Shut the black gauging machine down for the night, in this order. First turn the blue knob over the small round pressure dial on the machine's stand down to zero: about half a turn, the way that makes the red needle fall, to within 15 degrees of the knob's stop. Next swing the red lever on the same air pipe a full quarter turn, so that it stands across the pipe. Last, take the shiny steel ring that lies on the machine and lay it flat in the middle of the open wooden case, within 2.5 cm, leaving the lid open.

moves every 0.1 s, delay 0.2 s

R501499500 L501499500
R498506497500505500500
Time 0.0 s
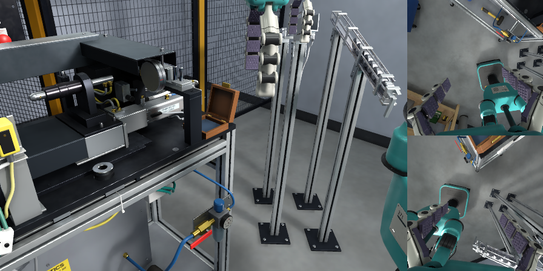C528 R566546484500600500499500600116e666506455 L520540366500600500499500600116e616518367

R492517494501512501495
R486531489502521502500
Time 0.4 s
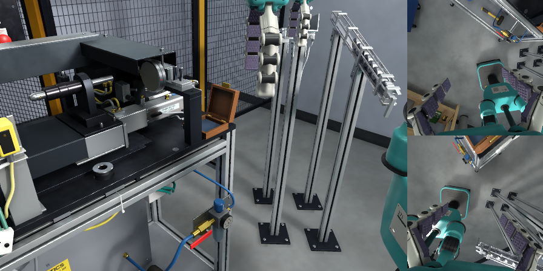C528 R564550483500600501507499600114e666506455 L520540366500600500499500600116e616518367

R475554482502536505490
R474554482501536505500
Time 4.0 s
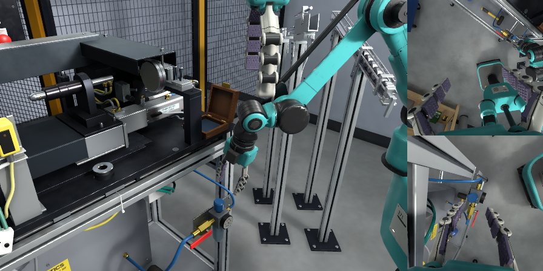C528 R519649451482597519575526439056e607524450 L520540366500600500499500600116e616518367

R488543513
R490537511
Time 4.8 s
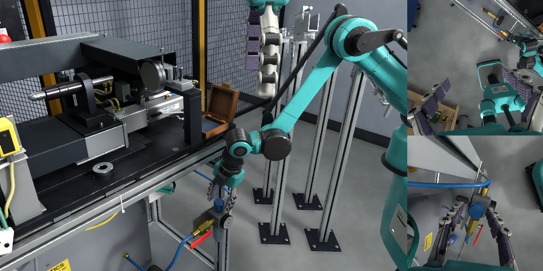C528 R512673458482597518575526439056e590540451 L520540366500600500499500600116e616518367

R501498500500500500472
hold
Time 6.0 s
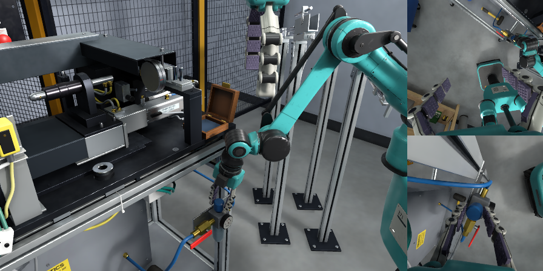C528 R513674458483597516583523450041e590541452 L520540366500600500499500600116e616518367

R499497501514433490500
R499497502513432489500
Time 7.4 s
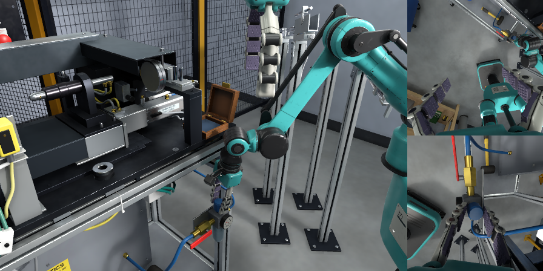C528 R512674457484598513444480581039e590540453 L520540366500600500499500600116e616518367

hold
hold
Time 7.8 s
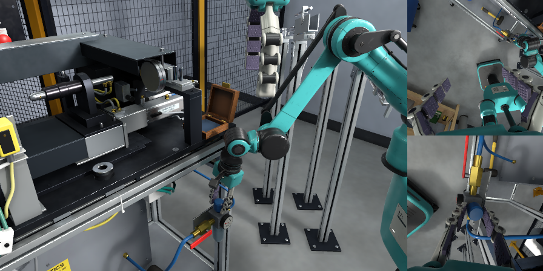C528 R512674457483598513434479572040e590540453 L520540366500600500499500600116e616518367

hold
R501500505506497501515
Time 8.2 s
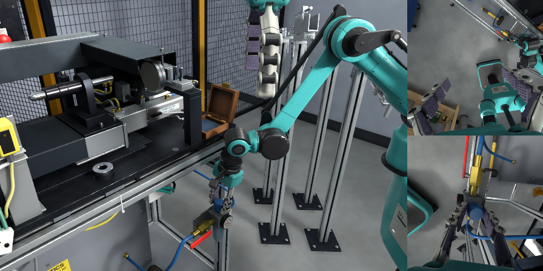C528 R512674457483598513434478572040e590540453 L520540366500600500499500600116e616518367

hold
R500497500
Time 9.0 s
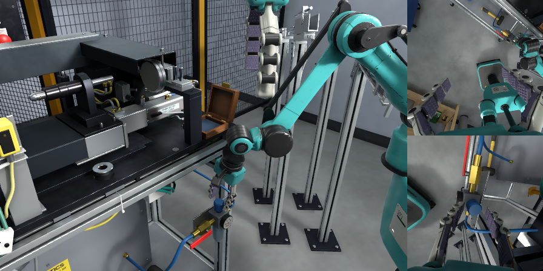C528 R512670457482597518432474569054e593536451 L520540366500600500499500600116e616518367

R464497449508499499472
R461503448508499499488
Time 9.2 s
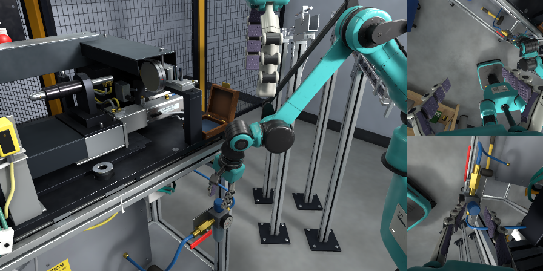C528 R510662450482596521432472568036e596534447 L521540366500600500499500600116e616518367

R464513452508499500500
R469525459508499500500
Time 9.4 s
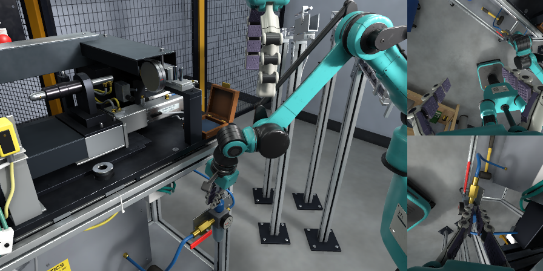C528 R504661441483595525431470566006e593538442 L520540366500600500499500600116e616518367

R479535472506499500500
R490537485505499500500
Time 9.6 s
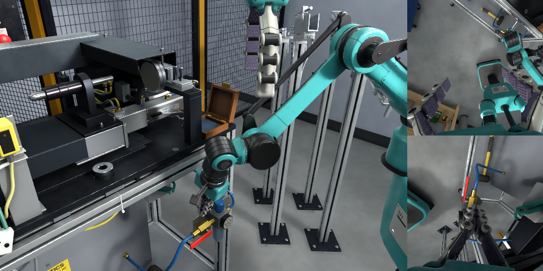C528 R498662432483594530431467564000e589545437 L520540366500600500499500600116e616518367

R498532494
R501524499
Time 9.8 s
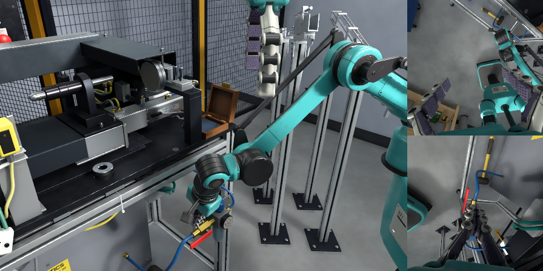C528 R493668426483592534430464562000e585554432 L520540366500600500499500600116e616518367

R501514500
hold
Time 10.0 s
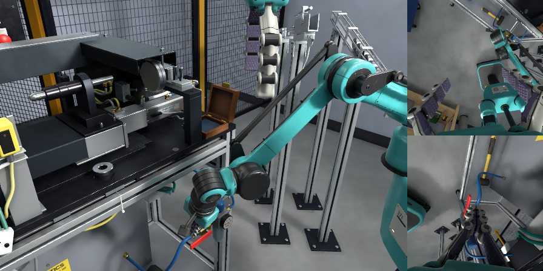C528 R492675425483592537430463561000e583559430 L520540366500600500499500600116e616518367

hold
R501499501
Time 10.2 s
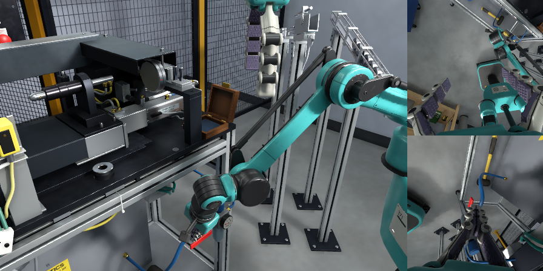C528 R492678425483591537430463561000e582562429 L520540366500600500499500600116e616518367

hold
hold
hold
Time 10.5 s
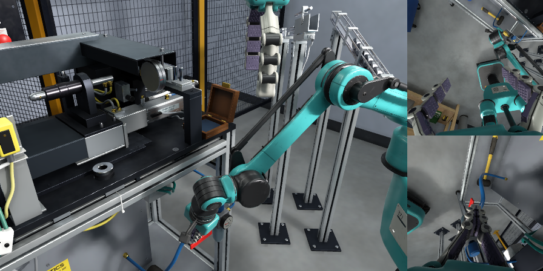C528 R492679425483592536430463561000e582562429 L520540366500600500499500600116e616518367

R501506500500500499500
R501514501
R501521501
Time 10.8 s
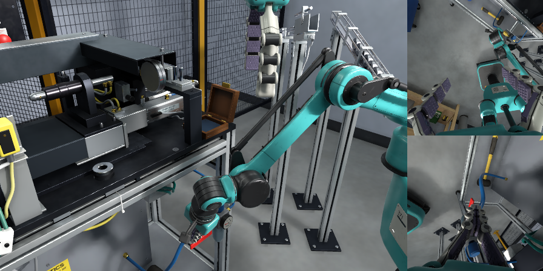C528 R492679425483592536430463561000e582562429 L520540366500600500499500600116e616518367

R501524501
R503527503
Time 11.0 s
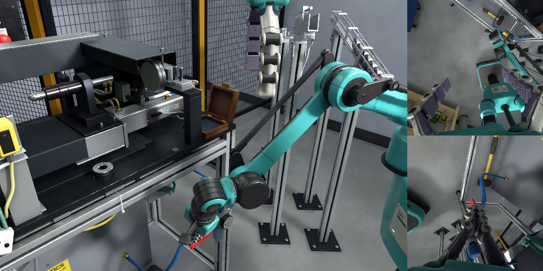C528 R492680425483592536430463561000e582564429 L520540366500600500499500600116e616518367

R506530506
R509529511
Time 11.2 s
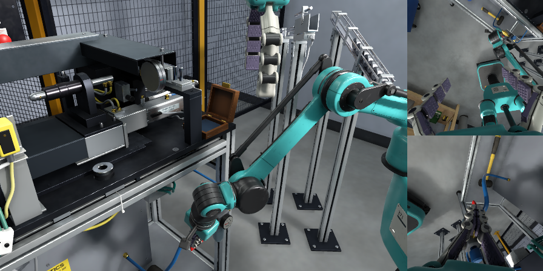C528 R492685425484592536430463561000e581567429 L521540366500600500499500600116e616518367

R512526514
R514522517
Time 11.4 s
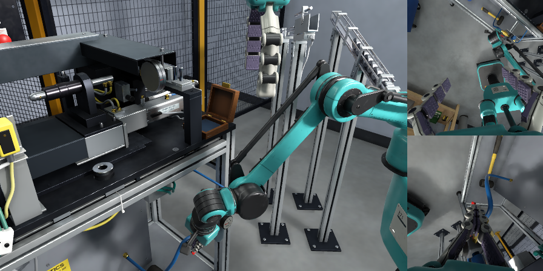C528 R493690425484592537430463561000e580570429 L520540366500600500499500600116e616518367

R515517519
R515513518500500500500
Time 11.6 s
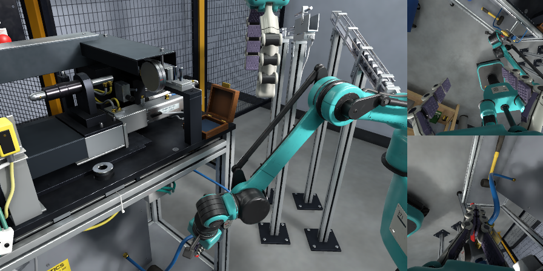C528 R494693426484592537430463561000e579572429 L520540366500600500499500600116e616518367

R514508517
R512505514
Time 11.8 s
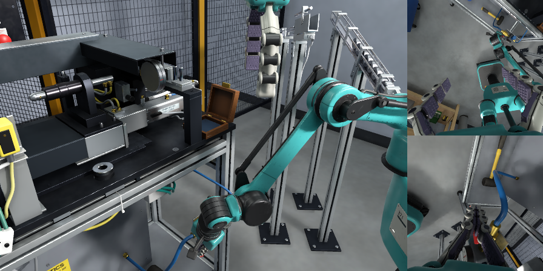C528 R497698429484592536430463561000e578573430 L520540366500600500499500600116e616518367

R509502511
R506501508
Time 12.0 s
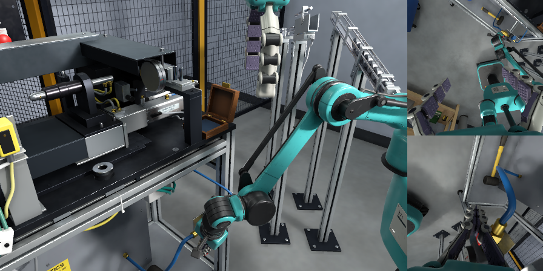C528 R500699432483592536430463561000e578573431 L520540366500600500499500600116e616518367

R503500505
hold
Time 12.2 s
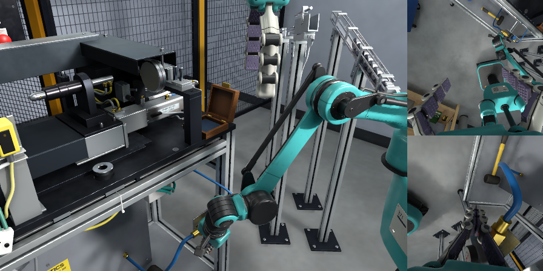C528 R501700434483592536430463561000e578572431 L520540366500600500499500600116e616518367

hold
hold
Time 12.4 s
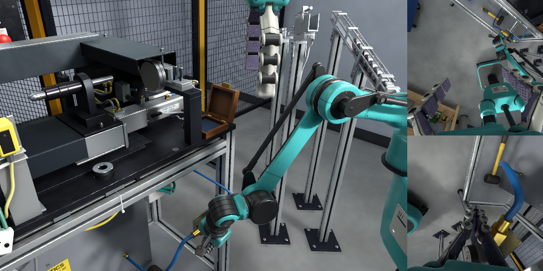C528 R501700434483592536430463561000e578572431 L520540366500600500499500600116e616518367

hold
hold
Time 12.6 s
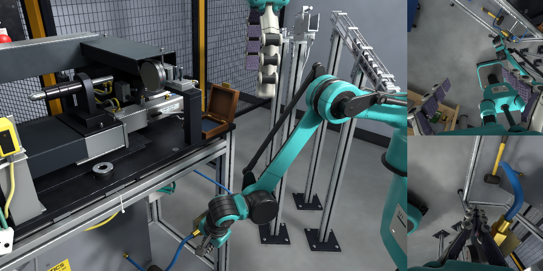C528 R501700434483592536430463561000e578572431 L520540366500600500499500600116e616518367

hold
hold
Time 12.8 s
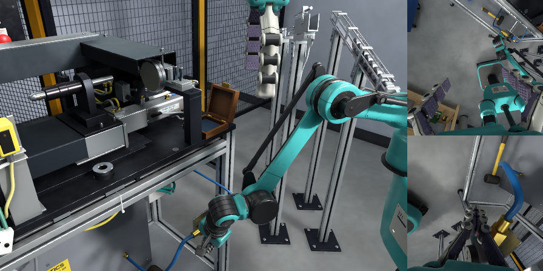C528 R501700434483592536430463561000e578572431 L520540366500600500499500600116e616518367

hold
hold
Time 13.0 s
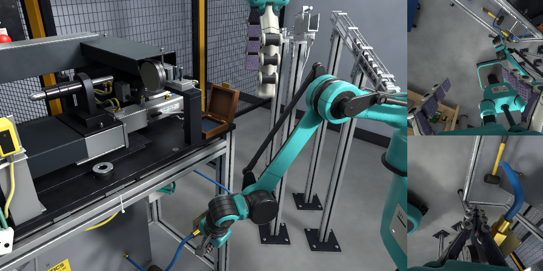C528 R501700434483592536430463561000e578572431 L520540366500600500499500600116e616518367

hold
hold
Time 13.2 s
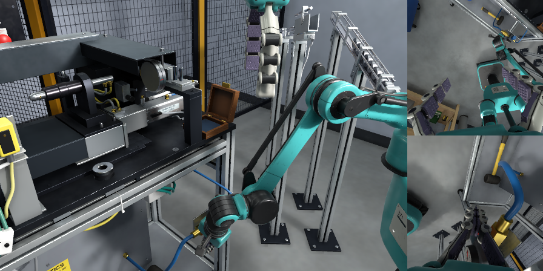C528 R501700434483592536430463561000e578572431 L520540366500600500499500600116e616518367

hold
hold
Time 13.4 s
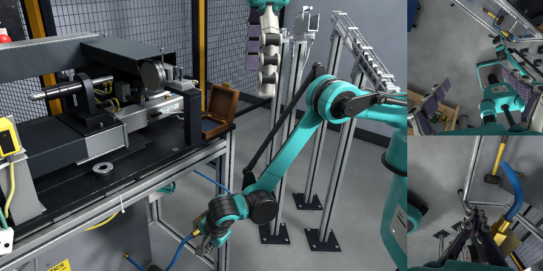C528 R501700434483592536430463561000e578572431 L520540366500600500499500600116e616518367

hold
hold
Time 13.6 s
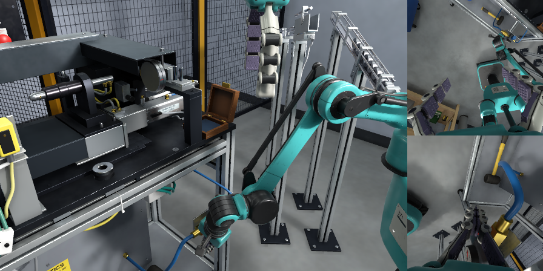C528 R501700434483592536430463561000e578572431 L520540366500600500499500600116e616518367

R503490495 L491506508501502504500
R505480486 L480515515503503508492
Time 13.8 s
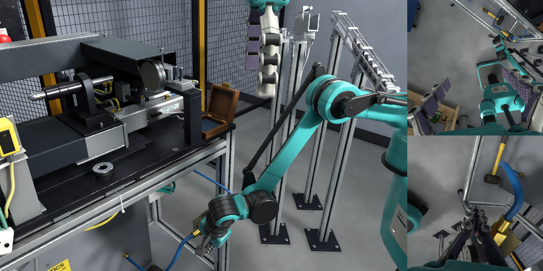C528 R501700434483592536430463561000e578572431 L520540366500600500499500600116e616518367

R515463482 L466525523504506513500
R525451485499501500500 L458530526505507516485
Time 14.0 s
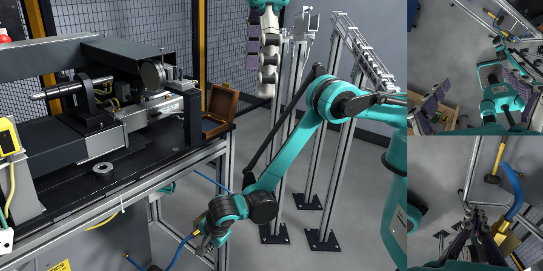C528 R501700434483592536430463561000e578571431 L520541366499600500499500600116e616518367

R535445491496502501500 L453534528505508518500
R539444497493503502514 L453535530505508519491
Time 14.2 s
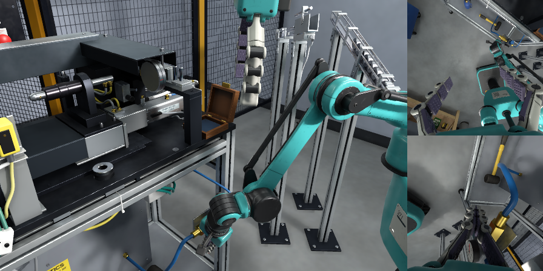C528 R503695430483592536430463561000e580567430 L514545370493600503502498600108e618517368

R543448505492504502510 L453535530505508519500
R545452515491505502527 L453535529505508519491
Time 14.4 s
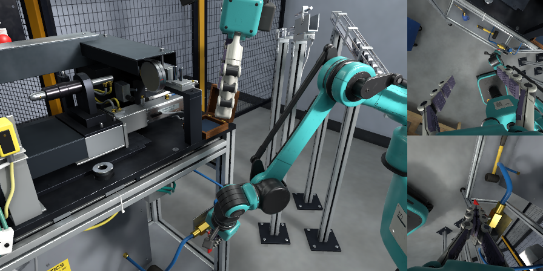C528 R508686429483592535430464562000e584557430 L506551374483598506507495600100e619516369

R547459527491505502500 L452536528504508520500
R547466536491505502529 L451537528504508520495
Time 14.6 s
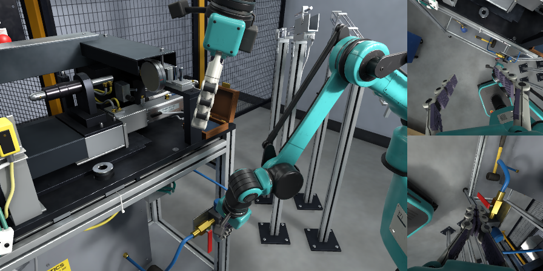C528 R516676428483593531432466565004e590546432 L498557379473596510513494599090e620516369

R545473544491505502500 L452537529503507520500
R543478549491505501531 L452537529503507520500
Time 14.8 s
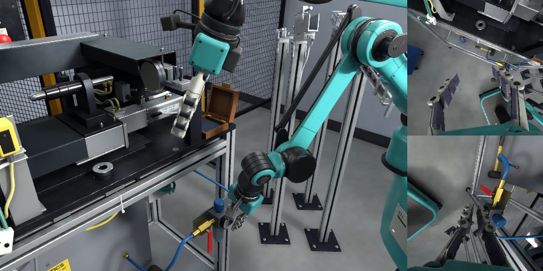C528 R521671431482594528434468568010e596536436 L492562383466593513517493598081e619516370

R541482552491505501500 L453536530503507520500
R539485551491505501500 L454534530502506520500
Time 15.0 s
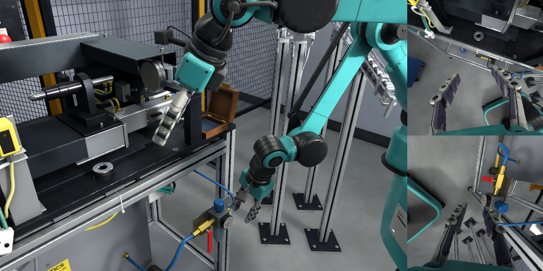C528 R529665437482596523436471571041e602529441 L483569388456588516522493597076e618517371

R534488545493504501500 L460529526502505518500
R527490536494503501500 L467524520501504515500
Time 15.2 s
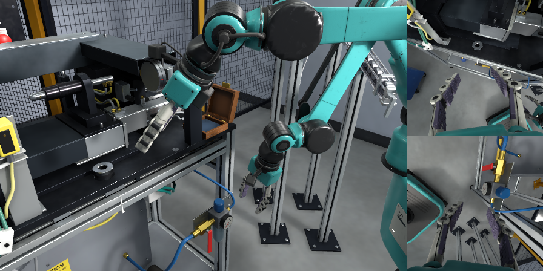C528 R538661448482597517439476576060e607524448 L472577394445581521528495596076e615519372

R520493526496502500500 L476517514501503511500
R514494518498502500500 L483512509500502507500
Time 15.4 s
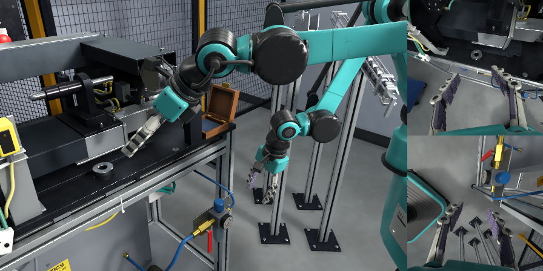C528 R543659455481597513441478578060e612520453 L466582398439576523531496595076e611521373

R508496510 L491505506500501504500
R504497505500501500500
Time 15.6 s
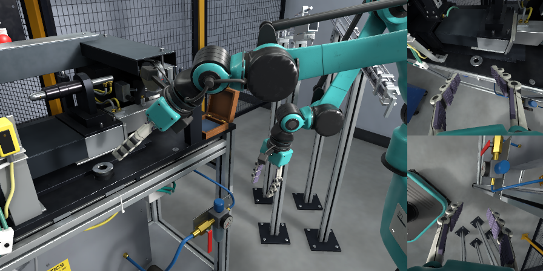C528 R548658462481598509443481580060e615518457 L460587401432569525534499594076e608524374

hold
L501498499
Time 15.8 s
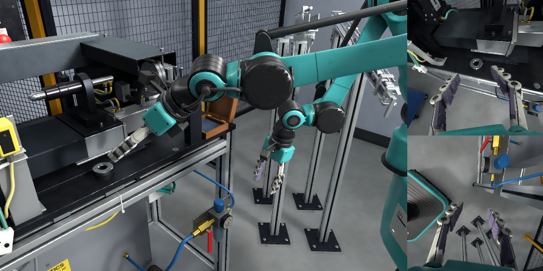C528 R550657464481598508443482580060e616518458 L458588403431567525535500594076e606525374

hold
hold
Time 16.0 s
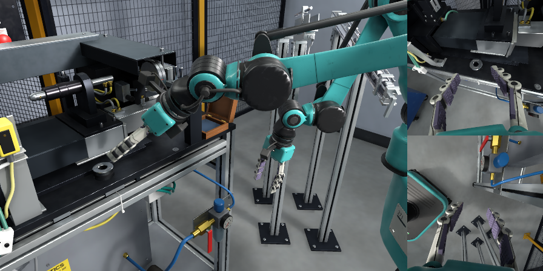C528 R550657465481598508444482581060e616517458 L457588403430567526535500594076e606525374

hold
hold
R500499499 L502497499
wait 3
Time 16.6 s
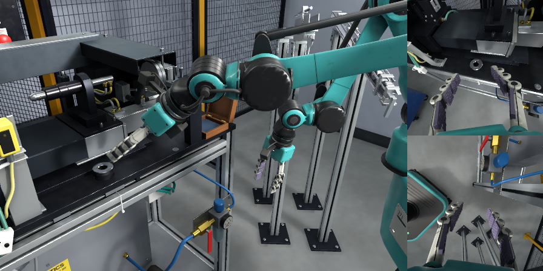C528 R550657465481598508444482581060e616518458 L457588403430567526535500594076e606525374

L493507504
L483518508
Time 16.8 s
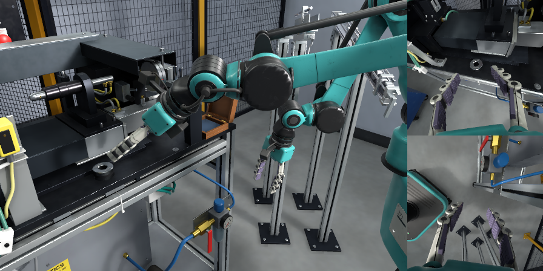C528 R550657465481598508444482581060e616518458 L457588403430567526535500594076e606525374

L472531513
L466538515
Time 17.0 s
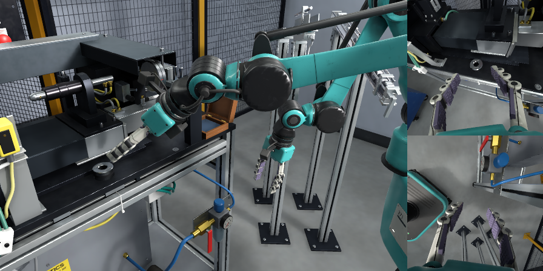C528 R550657464481598508444482581060e616518458 L456589403430567526535500594076e606525374

L468536514
L475528512
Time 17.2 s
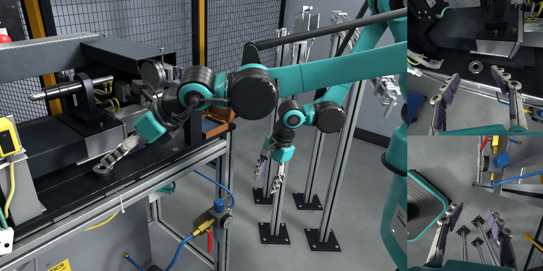C528 R550657465481598508444482581060e616518458 L451595406430567526535500594076e601529375

L483518508
L489511505
